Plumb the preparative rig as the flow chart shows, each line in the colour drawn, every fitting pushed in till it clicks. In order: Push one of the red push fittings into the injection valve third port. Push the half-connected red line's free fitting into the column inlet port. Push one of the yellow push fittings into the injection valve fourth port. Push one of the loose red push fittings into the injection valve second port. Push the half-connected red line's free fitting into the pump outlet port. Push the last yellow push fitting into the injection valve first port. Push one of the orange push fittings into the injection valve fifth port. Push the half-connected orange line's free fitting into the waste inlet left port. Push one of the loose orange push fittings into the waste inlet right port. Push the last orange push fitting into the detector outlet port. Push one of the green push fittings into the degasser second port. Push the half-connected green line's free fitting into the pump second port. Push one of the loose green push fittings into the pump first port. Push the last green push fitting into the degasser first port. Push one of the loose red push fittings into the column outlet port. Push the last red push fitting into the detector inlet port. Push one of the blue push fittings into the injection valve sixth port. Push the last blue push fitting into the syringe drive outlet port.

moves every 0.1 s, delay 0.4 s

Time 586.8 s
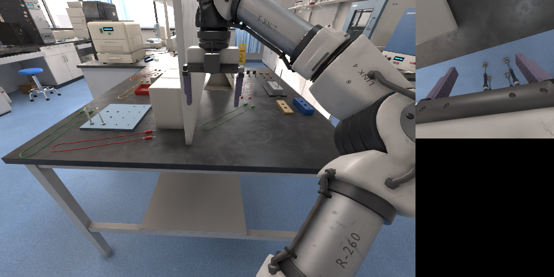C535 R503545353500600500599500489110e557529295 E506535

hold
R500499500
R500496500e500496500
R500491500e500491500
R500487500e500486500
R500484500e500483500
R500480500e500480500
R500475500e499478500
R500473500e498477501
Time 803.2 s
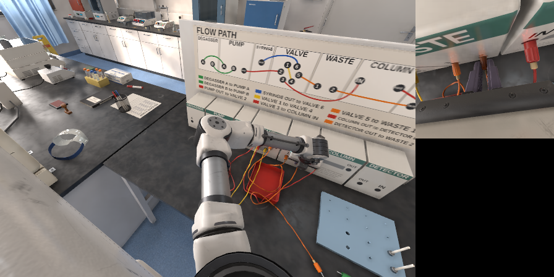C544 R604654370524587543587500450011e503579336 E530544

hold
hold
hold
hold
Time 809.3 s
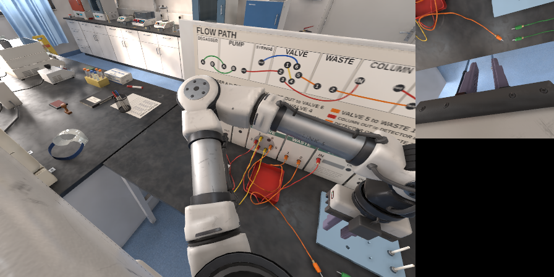C544 R574609286500600500587500451026e495550330 E529544

E391500
E420500
hold
hold
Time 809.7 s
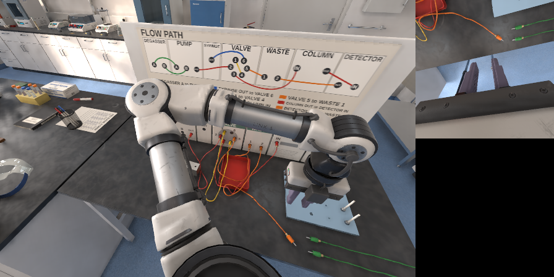C544 R549609309500600500599500486026e460550322 E508544

hold
hold
hold
hold
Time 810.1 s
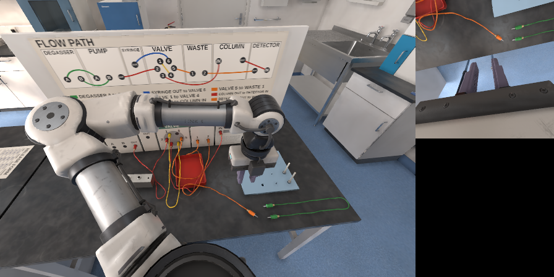C544 R526609319500600500599500513026e437550308 E492544

hold
R502501506502508500500
R505501512504515500500
R507503515504519500500
R507504515504520500500
R507506514505520500500e502506506
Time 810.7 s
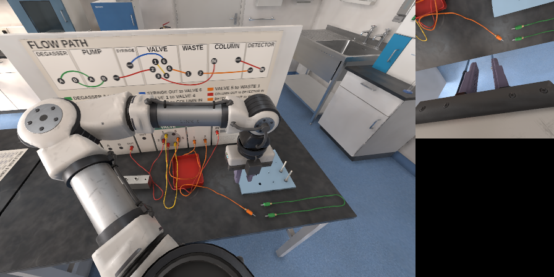C544 R526609320500600501599500511026e436550308 E492544

R507508513505520499500
R507509511505520499500
R506511510504519498500
R506512510504519498500
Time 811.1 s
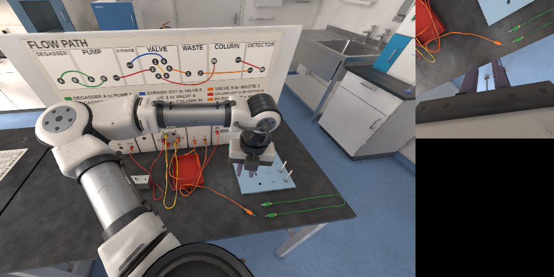C544 R529610326501600506599500483026e438553311 E492544

R506513509504520498500
R506513508504520498500
R505514506504519497500e495514499
R505515505504519497500
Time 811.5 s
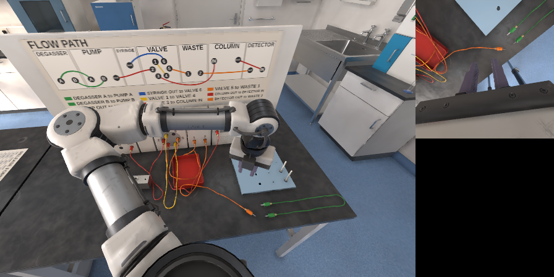C544 R531615331506599511590500456026e438559313 E492544

R505516503503520497500
R504516502503520497500
R503516500503519497500
R502515498503519496500
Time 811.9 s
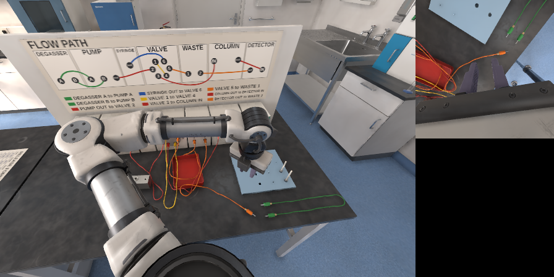C544 R534621334513598514574500433026e436565313 E492544

R501515496502520496500
R500515494502520496500e488517489
R500515493502519496500e489515489
R499515492501519496500e490516488
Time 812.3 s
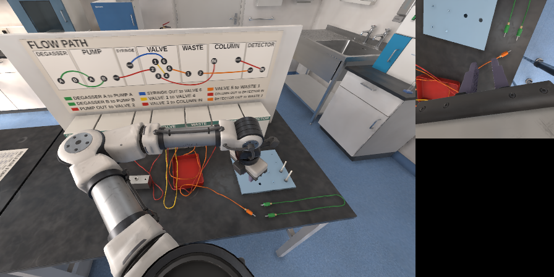C544 R535627334521597513553500415026e433574311 E492544

R499515492501520496500
R499514492501520496500
R500515492500519496500
R500514493500519495500
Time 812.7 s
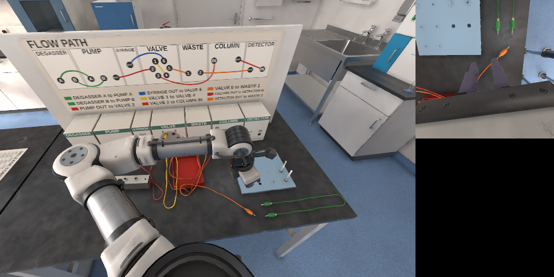C544 R535633331530595508527500404026e429580307 E492544

R500515494500520495500
R500515494500520496500
R500516494499520496500
R500516494499519496500e501512498
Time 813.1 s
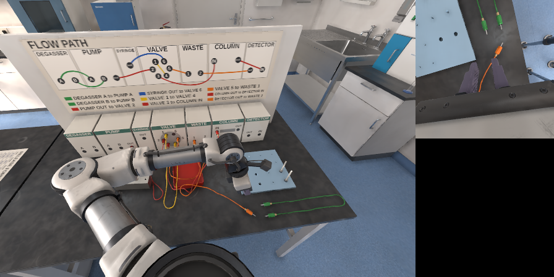C544 R535639328537593500499500400026e426589303 E492544

R501516494498519496500e503511500
R501516495498520496500e505511503
R501516496498520496500
R501516496498520496500
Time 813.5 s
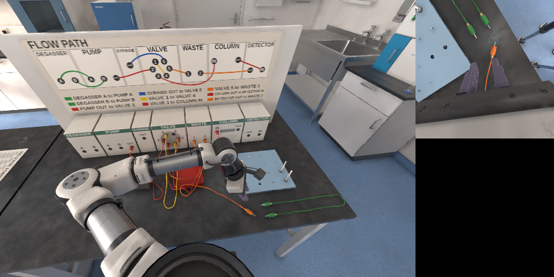C544 R535646325541590488471500404026e426595301 E492544

R502515496498518497500
R501510497499512498500
hold
hold
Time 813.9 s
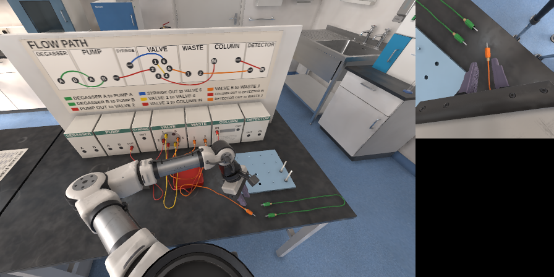C544 R535652324541588474446500416026e429600302 E492544

hold
R504508497500498500500
R507516495500496500500
R510521493500496500500
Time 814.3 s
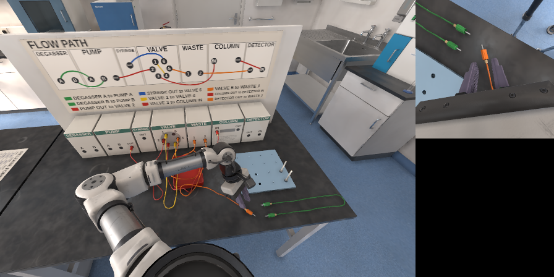C544 R536655323539586468437500422026e430602304 E492544

R509520493500497500500
R508516494e504505502
R505511496
R502505498
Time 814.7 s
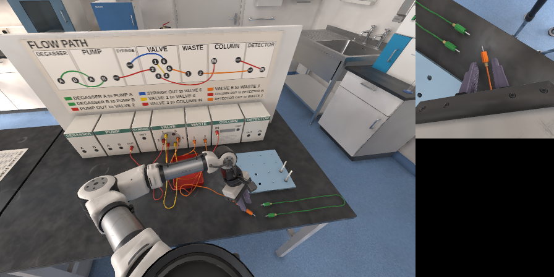C544 R538660321540586470440500420026e431606303 E492544

R501502499
hold
hold
R500500500500500500474
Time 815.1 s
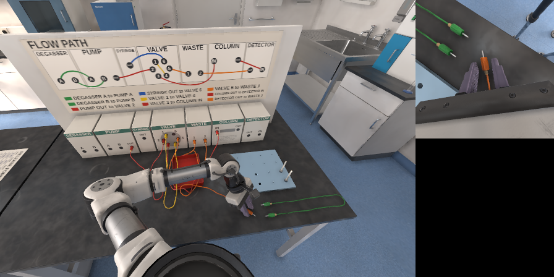C544 R540665319541586470441500419026e432607304 E492544

hold
hold
hold
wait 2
R500498500
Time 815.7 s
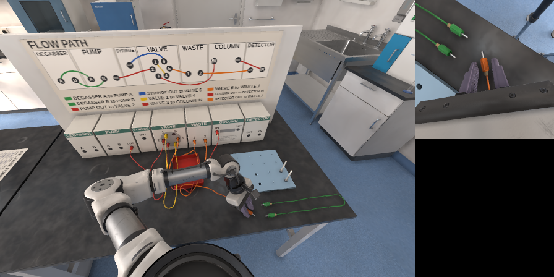C544 R540665319541586470441500419015e433608304 E492544

R500493500
R500486501
R500479500
R500475500
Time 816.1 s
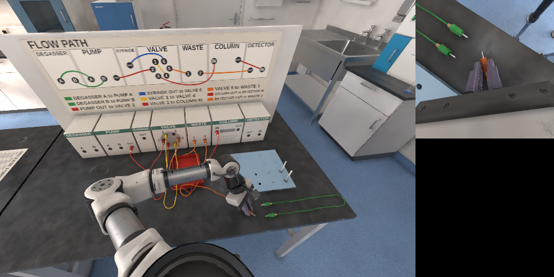C544 R540665319541586470441500419011e432607304 E492544

R500475500
R500479500
R500487499
hold
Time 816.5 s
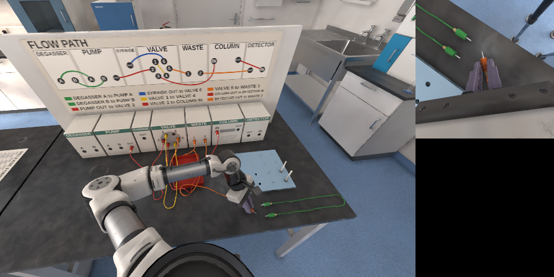C544 R540657319541587471441500419011e432604305 E492544

hold
hold
R501491506500492500500
R503483512500484500500e495489498
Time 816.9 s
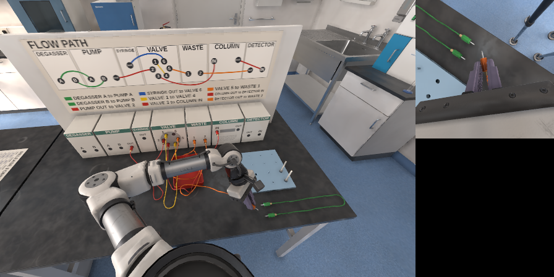C544 R540652319541586470441500419011e432602305 E492544

R504480516500480500500
R505482519500480500500
R505486522500480500500
R506489524500480500500
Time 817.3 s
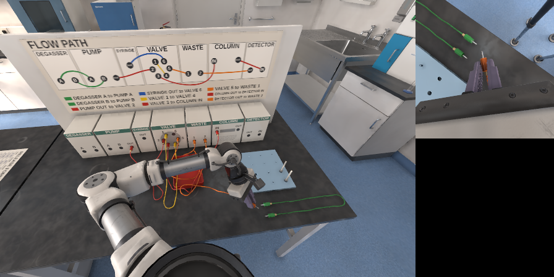C544 R541648321543587475450500413011e431600305 E492544

R507492525500480500500
R507494525500480500500
R507497525501480500500e504495506
R507499526501480500500e505494507
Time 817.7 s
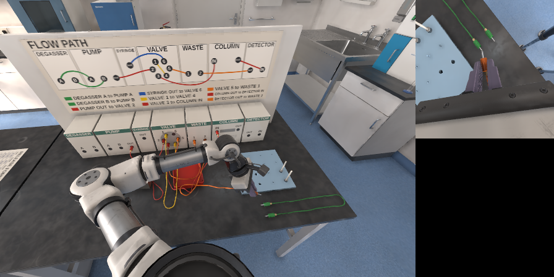C544 R543642330549587488477500403011e430597305 E492544

R508500526500480500500
R508500526500480500500
R508499526500479500500
R508499526501479500500
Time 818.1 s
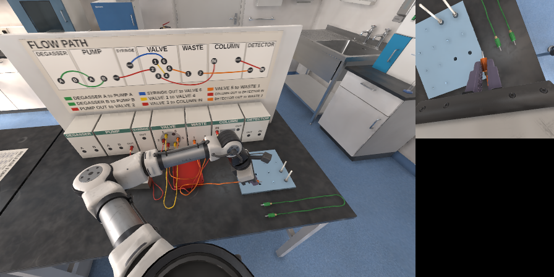C544 R546640340550587502505500400011e432595308 E492544

R507499526501480500500
R507500525500480500500
R507500525500480500500e515497513
R508500526500480500500e516496514
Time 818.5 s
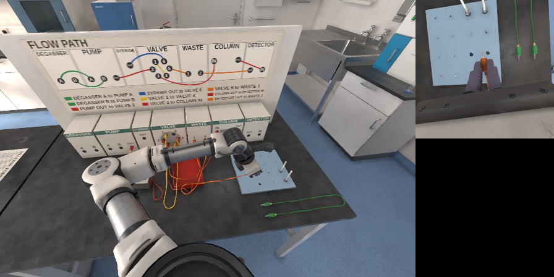C544 R549640351547587516534500406011e436595312 E492544

R508500526501480500500
R508500526500480500500
R507500526500480500500
R507500526500480500500
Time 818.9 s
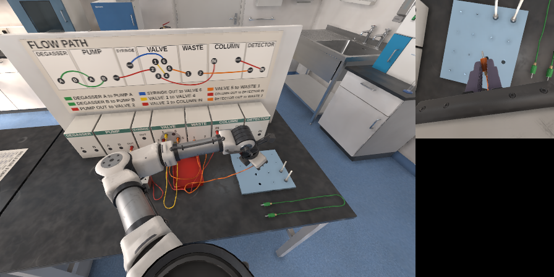C544 R552640362540587529559500419011e442594318 E492544

R507501525501479500500
R506502525501479500500e524498514
R505503526500480500500
R504503527500480500500
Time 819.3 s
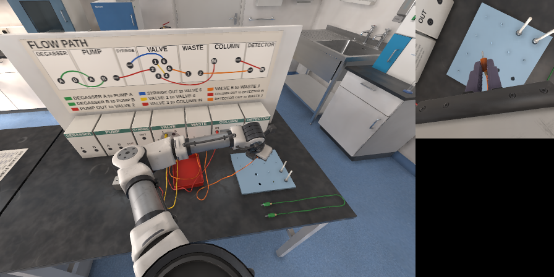C544 R555640372531587539579499439011e450595323 E492544

R503504527500480500500
R502505526501480500500
R500508526501480500500e524500509
R499509525500480501500
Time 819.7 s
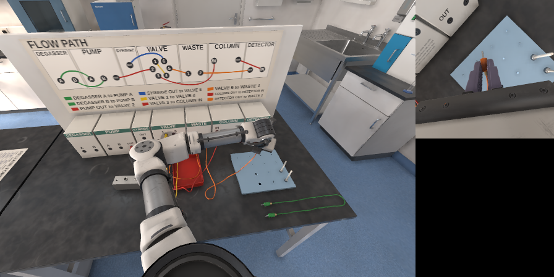C544 R557641383518587546593499464011e460595329 E492544

R497510525500480501500
R497511525500481500500
R497515524501485500500
R497518522501491500500
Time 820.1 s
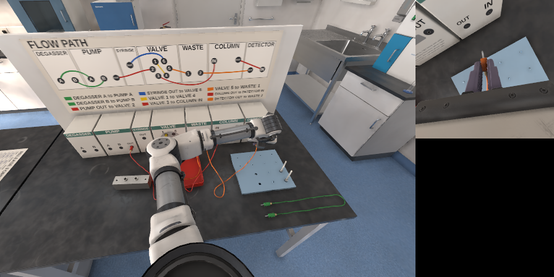C544 R557644394504587550600500492011e470595333 E492544

R498518517
R498514512500499500500
R500508506e503500500
hold
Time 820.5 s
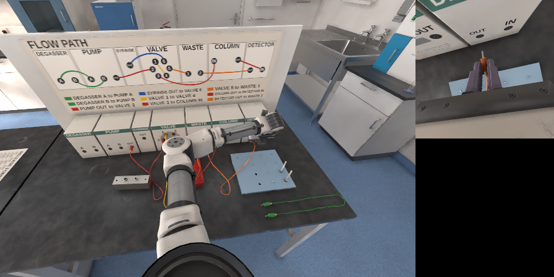C544 R556650404493587549599500514011e479598334 E492544

hold
hold
R499500504
R499500508
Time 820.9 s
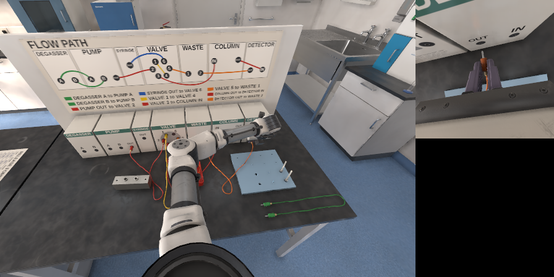C544 R556654407493587549599500515011e481599335 E492544

R499500509
R499500508
R499500507
R499500507
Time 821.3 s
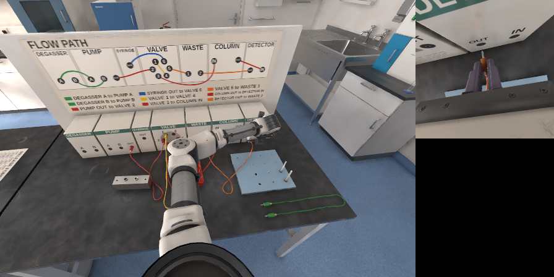C544 R555654408493587549599500514011e481599335 E492544

R500500508
R499500510
R499500511
R498500511
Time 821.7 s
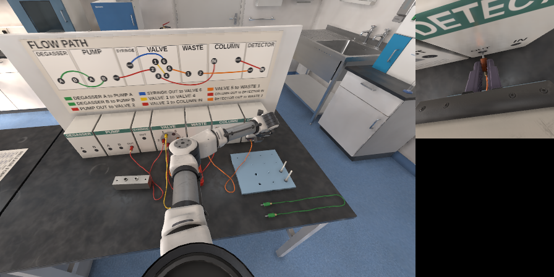C544 R555654411493587549599500514011e482599335 E492544

hold
hold
R500500503
R500500500
